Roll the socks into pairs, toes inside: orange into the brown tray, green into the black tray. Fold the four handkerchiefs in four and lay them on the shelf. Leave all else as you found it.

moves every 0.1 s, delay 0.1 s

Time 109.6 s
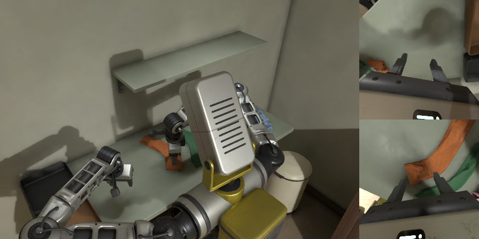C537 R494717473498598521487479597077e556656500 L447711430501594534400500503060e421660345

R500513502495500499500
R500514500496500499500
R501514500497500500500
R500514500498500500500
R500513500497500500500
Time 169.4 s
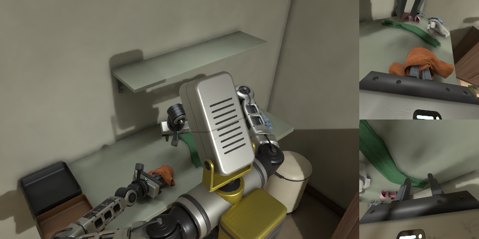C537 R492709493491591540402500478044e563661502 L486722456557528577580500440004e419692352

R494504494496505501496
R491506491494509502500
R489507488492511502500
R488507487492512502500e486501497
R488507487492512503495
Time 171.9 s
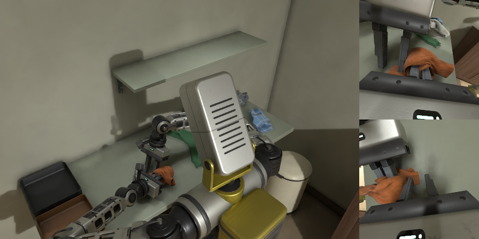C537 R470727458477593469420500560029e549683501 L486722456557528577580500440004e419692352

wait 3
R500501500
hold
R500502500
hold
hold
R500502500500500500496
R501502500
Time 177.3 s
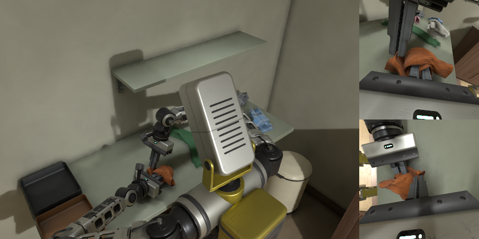C537 R473714457474592473419494559002e552676502 L486722456557528577580500440004e419692352

R501495500501500501500
R500495499501500501500
R500495499501500501500
R501494499501500501500
R501494499501500501500
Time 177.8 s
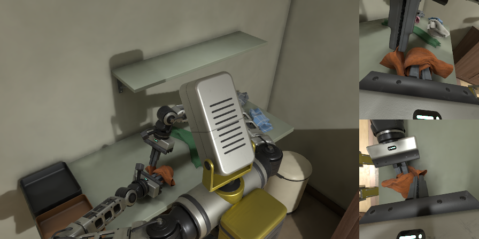C537 R473711456472592474419492559002e552675502 L486722456557528577580500440004e419692352

R501494500
R501495500501500501500
R501495499
R501495499500500501500
R501494499501500501500
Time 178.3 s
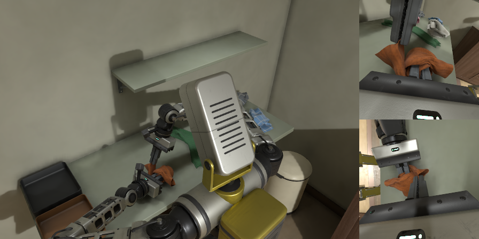C537 R474708456470592475420490559002e553673502 L486722456557528577580500440004e419692352

R501494499501500501500
R501495499501500501500
R502496500501500501500
R502495499501500502500
R501495499
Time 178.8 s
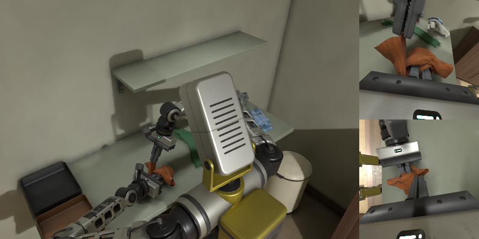C537 R475705456468592477420486558002e554672502 L486722456557528577580500440004e419692352

R501495499501500501500
R502495499501500501500
R503496498501500502500
R503497498502500503500
R503498497502500503500
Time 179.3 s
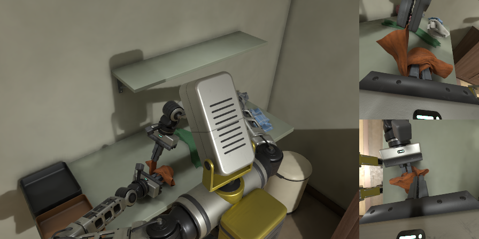C537 R476703455465591479420483558002e555671502 L486722456557528577580500440004e419692352

R504498497502500502500
R504499497502500502500
R504500498501500502500
R504501498501500502500
R504501497502500502500
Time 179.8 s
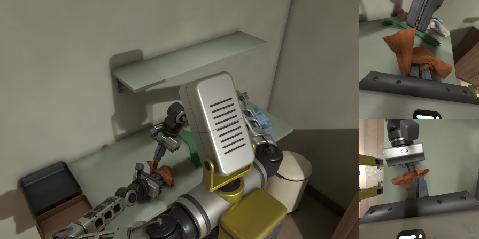C537 R478703453461590482421477558002e558670503 L486722456557528577580500440004e419692352

R504500496502500502500
R504500497502500502500
R504500498502500503500
R504501497
R504501497501500502500
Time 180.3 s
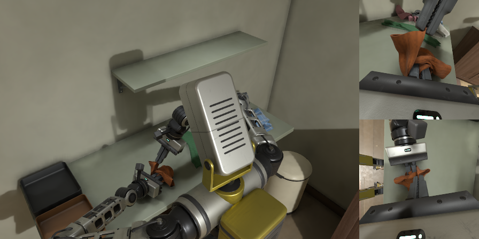C537 R481703452457589485423472557002e559670503 L486722456557528577580500440004e419692352

R504502497
R504502497501500501500
R503501498501500501500
hold
hold
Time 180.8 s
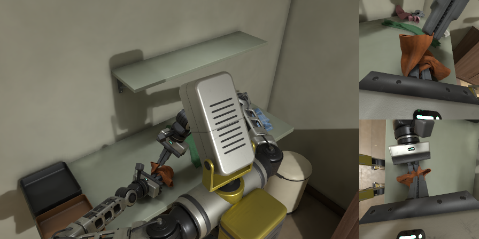C537 R482704451455588487423469556002e561670504 L486722456557528577580500440004e419692352

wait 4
R501500501
R503500502501500501500
R505500503
R505500503
R504500503501500501500
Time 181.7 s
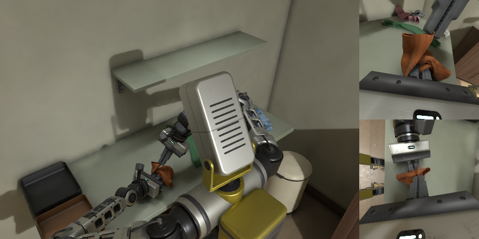C537 R484704452454588487424468556002e563671504 L486722456557528577580500440004e419692352

R505500502
R506501502
R505501503501500501500
R505501502
R505501500501500501500
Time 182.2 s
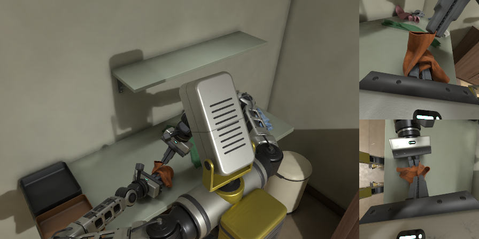C537 R486704453452587489424466555002e567671505 L486722456557528577580500440004e419692352

R505502500501500502500
R505502500
R505502499501500501500
R504502498501500501500 L500500500
R504503498501500501500e505499501
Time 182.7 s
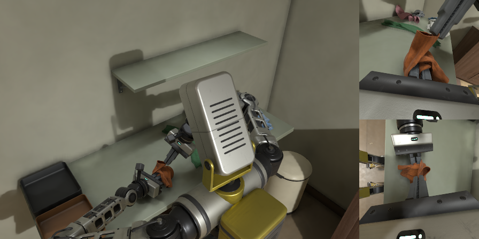C537 R489706453450586490425463555002e569672505 L486722456557528577580500440004e419692352

R504503499e504498500
R504503499501500501500
R504503498
R504503498501500501500
R504503498
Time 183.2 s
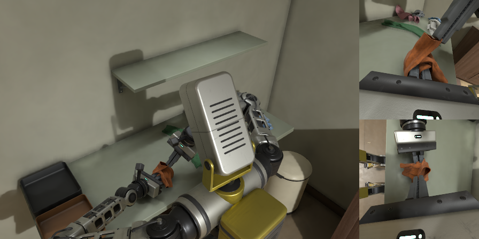C537 R490707452448585491426461554002e571672505 L486722456557528577580500440004e419692352

R504504498
R504504498501500500500
R504504498501500501500
R503504498
R503504498
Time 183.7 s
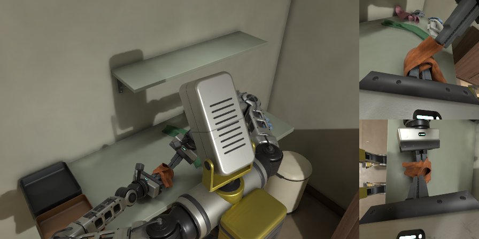C537 R492710451447584493427458554002e572673505 L486722456557528577580500440004e419692352

R503505498501500500500
R504505498501500501500
R504505498
R503505498
R503505497500500500500
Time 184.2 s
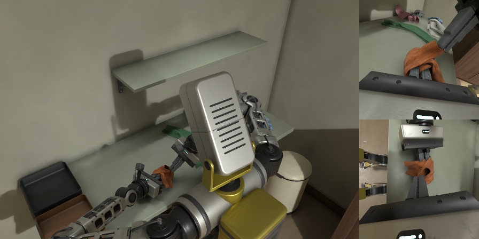C537 R493712450445584493427457554002e573675506 L486722456557528577580500440004e419692352

R503505497
R503505498
R503505498501500500500
hold
hold
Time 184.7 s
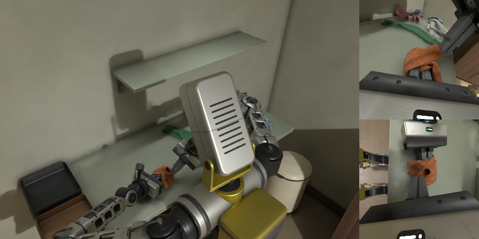C537 R494714449444583495428455553002e573676506 L486723456557528577580500440004e419692352

hold
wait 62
R501499502499500498500
R500497504498500496500
R498496507496500494500
R497496509495499494500
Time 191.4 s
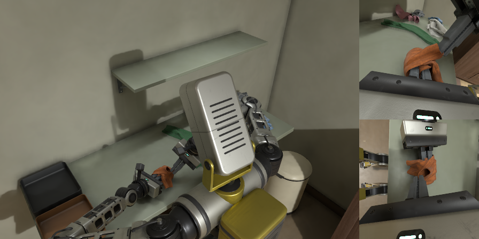C537 R494713451448585492426460555002e573676506 L486723456557528577580500440004e419692352

R496498510495500493500
R496500510495500493500
R495502511495500493500
R496504511495500493500
R497505508495500494500
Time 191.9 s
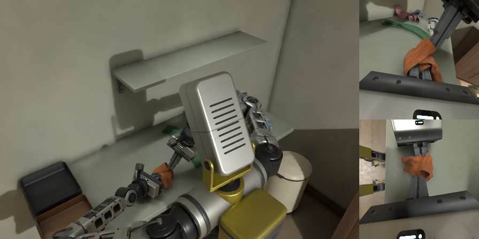C537 R491713456458590484422474557002e572676506 L486722456557528577580500440004e419692352

R498507505496500495500e498500500
R499511504497500495500
R499514503497500495500
R500514502
R500513501
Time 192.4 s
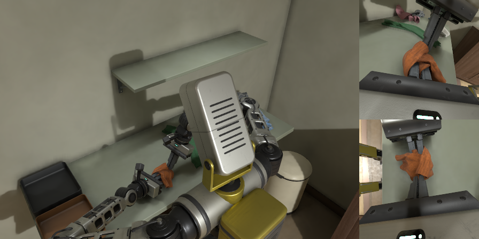C537 R490720458467592477420485558002e571678505 L486723456557528577580500440004e419692352

R500511500
R500509500
R501507500500500499500
R501506500
hold
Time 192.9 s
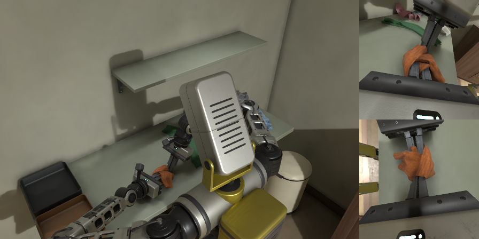C537 R490722459466591477420485558002e571680505 L486723455557529577580500440004e419692352

hold
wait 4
R501503499
R501502499 L502497501501500499510
R500501499 L502497500501500499505
R500501499 L501498500
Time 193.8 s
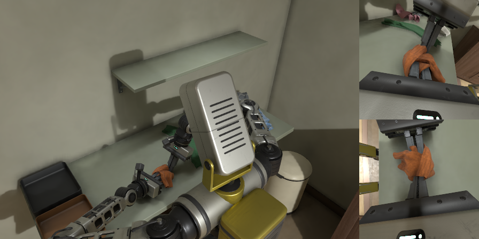C537 R490721459467591477420485558002e571679505 L486723456557529577580500440007e419692352

hold
hold
L500499498
R500504499 L498498497
R500505499 L497497496
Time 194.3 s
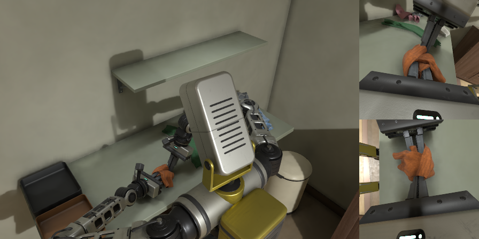C537 R490721458467592477420485558002e571679505 L486723455557528577580500440007e419693351

R501506500 L497497495
R501507500 L497497495
R501508500 L496497495
R502508500 L495496495
R502508500 L495496495
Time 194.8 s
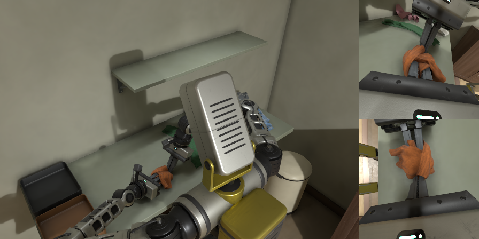C537 R489723458466591477420485558002e571680505 L484722453558529577580500440007e420694347

R502507501 L495496495
L495497495
L494497495
L494498494
L496498496
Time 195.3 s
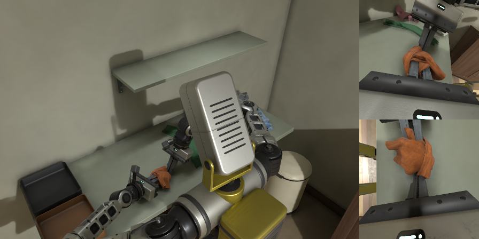C537 R490724458467591477420485558002e571681505 L482720450558528577580500440006e421695342

R501501500
hold
hold
hold
hold
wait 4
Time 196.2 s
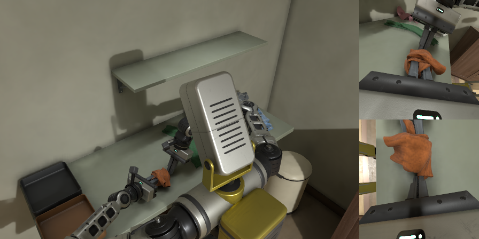C537 R490725458467592477420486558002e571681505 L482720450558528577580500440007e421695342

R497499503500500499500 L499500500
R493498506499500499500 L498500501500500500497
R488496508499500498500 L497500501
R485494509498501497500 L498500501
R485492508 L497500502
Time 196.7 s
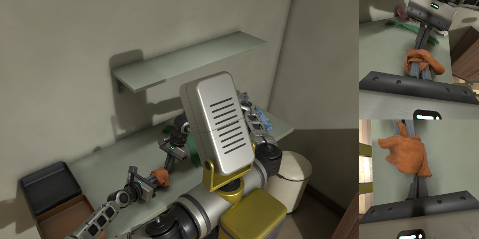C537 R485723461470592476420489559002e567680505 L481720450558528577580500440004e421695342

R487491506499500498500 L498500502
R486489504 L498500502
R486488502 L497500502
R487486500 L496500502
R487485499 L496500502
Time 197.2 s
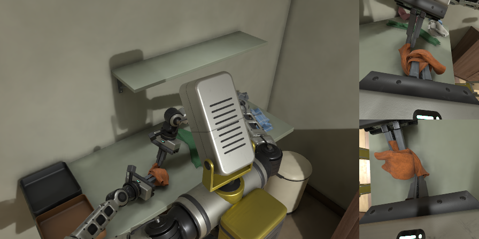C537 R478717463472593475420492559002e559677504 L479720451558528577580500440004e421696342

R487483498 L497500503
R488483497 L497500503
R489483496500500501500 L496500503
R491484495501500502500 L495500504
R493483492503500504500 L494500505
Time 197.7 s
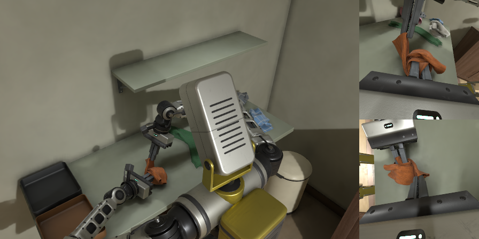C537 R471708461470592476420490559002e553673502 L477720453558528577580500440004e422697343

R496483488505500507500 L493500505
R500486487506500508500 L493500505
R503491488506500508500 L494500504
R506498488505500508500e508492501 L495500504
R509504488505500507500e511496503 L497500503
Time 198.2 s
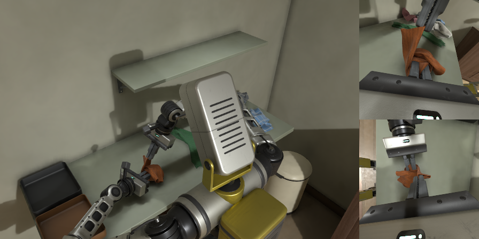C537 R472702454457589485423473557002e554668502 L473720455558528577580500440004e422699344

R511509490506500507500 L497500502
R511512490506500508500
R510513491505500507500 L499501501
R509513492505500506500
R509514492505500506500
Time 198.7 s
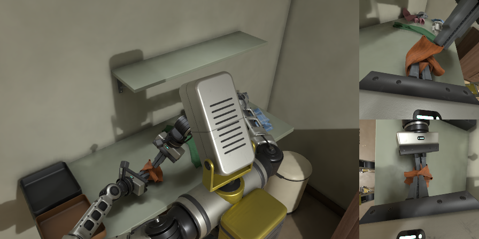C537 R478709449444583495428455553002e558670503 L473720456558528577580500440004e422699344

R508514493504500506500
R507512495503500505500
R505509496503500503500
hold
R502502498500499500500
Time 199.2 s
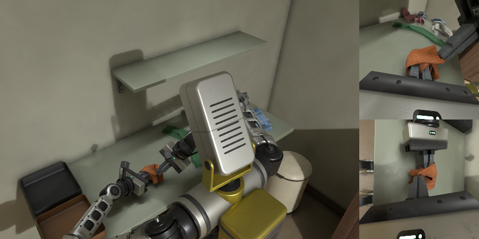C537 R480714447438579500432447551002e559673504 L473720456558528577580500440004e422699344

R501501499 L498499501
hold
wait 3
R501501500500500500500 L498499501501499501500
L498498501503500503500
R501502500501500500500 L498497501504501505500
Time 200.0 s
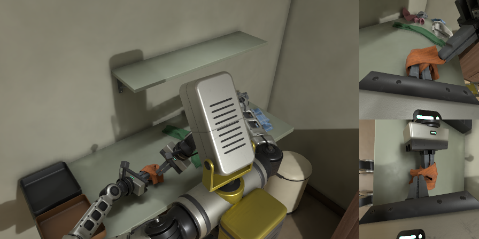C537 R480714447437578500433446550002e560674504 L473720456557528577580502440004e422699344

R500503500502500501500 L498497501504502506500
R500504500502500502500 L498497501505502506500
R500504500 L498497502506502506500
R499503500501499501500 L499497501506502506500
R499503500501499501500 L499497501505502506500
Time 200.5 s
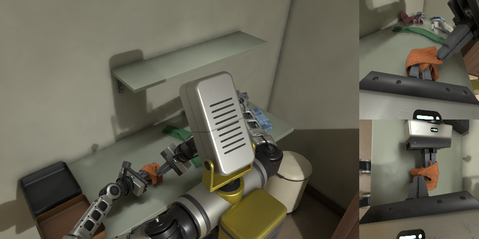C537 R479715448434575502435442549002e559675504 L473719456557527577576517437004e422700344

R500504501501500501500 L499497500505502507500
R499505501501500501500 L499498500505502507500
R498505501501500500500 L499498500505502506500
R498505501501500500500 L500498501505502506500
R499504501 L500498501505502506500
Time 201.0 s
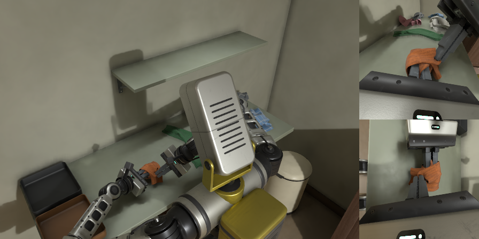C537 R479717448433574503436440548002e559677504 L472718456557527577571531437004e422700344

R499503501501500501504 L500498500505502506500
R499503501 L500498500504502504500
R500503500500500500505 L500499500502501502500
hold
R500501501500500500497
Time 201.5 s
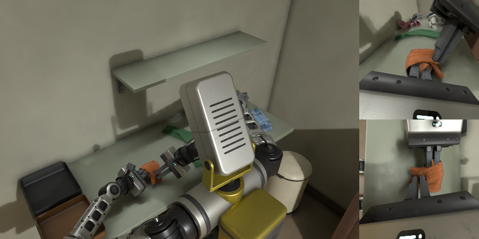C537 R478718448432573504437438547007e559678504 L472718457557527578566540437004e422701344

hold
R500501500500500499507
hold
R499501501500500500505
hold
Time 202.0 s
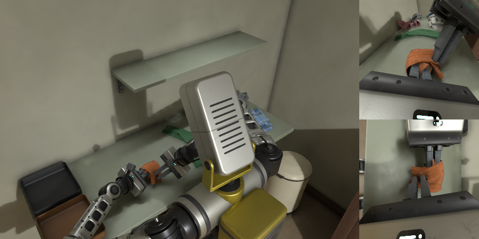C537 R478719448432573504436439547014e559678504 L472718457557527578567540437004e422701344

hold
R500500500
R502499499500501499500
R505498498
R507497497499500499503
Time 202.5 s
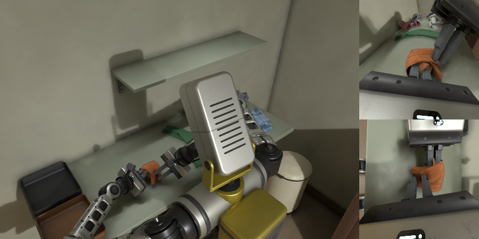C537 R480718448433574504436439547014e559678504 L472718456557527578567540437004e422701344

R509496496
R510496495499500499500
R508497496
R506497497499500499500
hold
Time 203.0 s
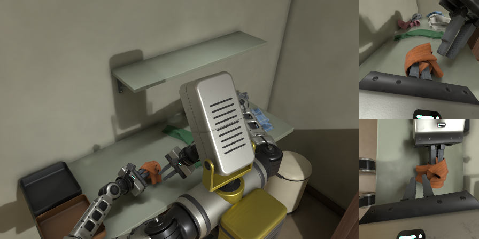C537 R484716446434575502435441549017e561677504 L472718456557527578567540437004e422701344

hold
R500500500
hold
R500499500500500500506
R500495500500500499500e500491500
R499491499499500499509 Le499497501
R498487498498499498500
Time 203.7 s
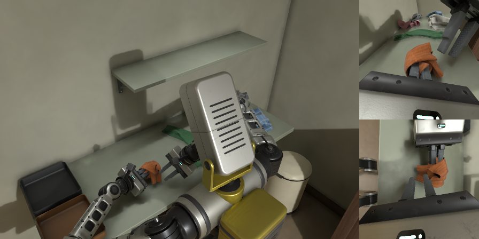C537 R484714445435576502434442549032e561674504 L472718456557527578567540437004e422701344

R497484498498499497508
R496486498498500497500
R495488498497501497503
R492490499496502497500
R488492500496503497503
